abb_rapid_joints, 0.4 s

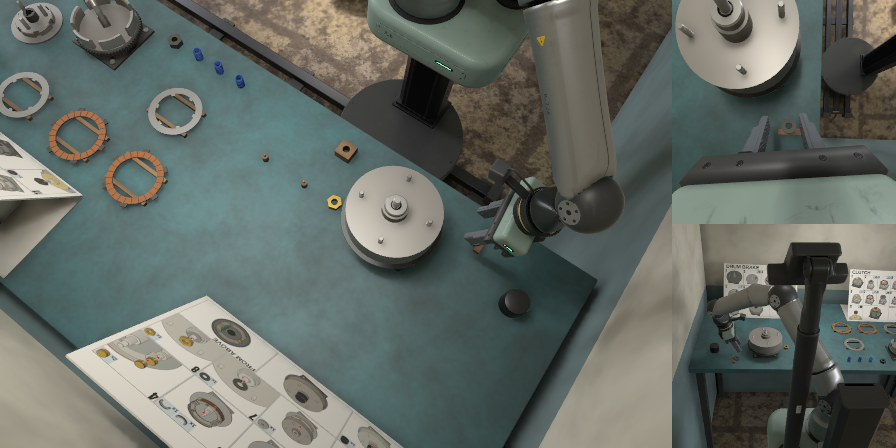R joints -39 40 12 84 -26 75 -34, 449 350 77, 4 -39 -92, -100 -9 -1, 42. Torso joints 485. Camera 811 318 863, -27 -19 -94, -58 81 0
MoveAbsJ [-39.4,40.4,12.4,84.1,-25.5,74.7,-34.4], vmax, fine, tool0;
g_MoveTo 41.7;
Set_torso [484.9];

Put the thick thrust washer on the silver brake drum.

MoveAbsJ [-39.3,41.5,12.7,83.5,-22.2,73.0,-30.0], vmax, fine, tool0;
